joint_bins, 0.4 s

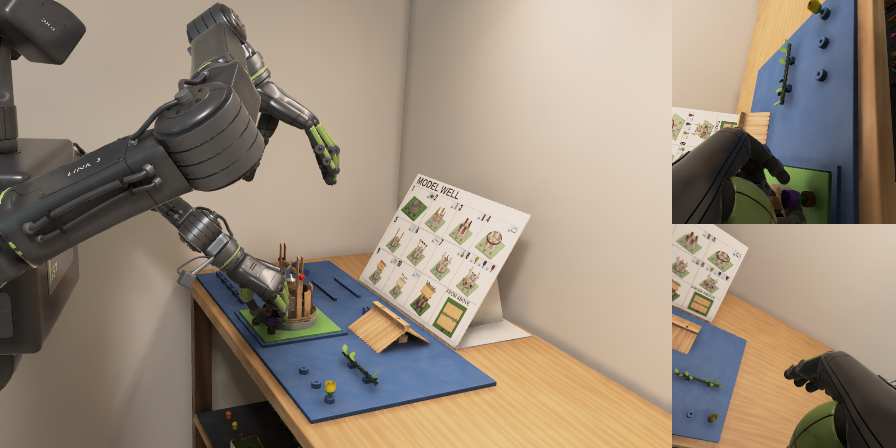R joints 117 15 -73 99 -98 106 -99, 426 9 392, 0 0 -100, 100 0 0, 96, tips 15 -12 123, 21 106 124, 4 106 125, -13 107 122, -28 104 102. L joints 56 73 -79 134 22 -60 37, 424 274 53, 28 34 -90, -85 53 -6, 17, tips 15 -24 124, 15 -69 126, 6 -43 74, -10 -41 66, -22 -39 59. Torso joints 406. Base. Camera 330 -1023 601, 16 95 -26, 99 -15 4

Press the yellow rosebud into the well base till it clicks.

128 128 128 128 128 128 128 255 128 128 128 128 128 128 128 128 128 128 128 128 128 128 128 143 119 133 135 146 104 130 45 128 128 128 128 128 128 128 128 128 128 128 128 128 128 128 128 128 128 128
